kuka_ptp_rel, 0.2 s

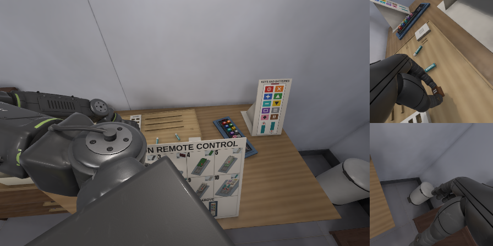R joints 123 49 -98 114 83 -81 66, 504 -161 380, 0 0 -100, 100 0 0, 81, tips 13 -10 103, 18 89 104, 3 89 105, -11 90 102, -24 88 86. L joints 72 136 -118 118 131 -32 -83, 140 482 64, -5 1 -100, -89 45 5, 4, tips 13 -27 104, 13 -50 105, 6 -37 55, -8 -34 50, -17 -33 45. Torso joints 693. Base. Head 53 49. Camera 97 62 600, 39 52 -76, 80 -61 0

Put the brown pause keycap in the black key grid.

R: PTP_REL {A1 0.02, A2 0.12, A3 0.01, A4 0.12, A5 -0.01, A6 0.01, A7 0.01}
L: PTP_REL {A1 -8.68, A2 -8.33, A3 9.97, A4 -1.94, A5 -1.58, A6 2.15, A7 12.18}
L: GRIP(0.0)
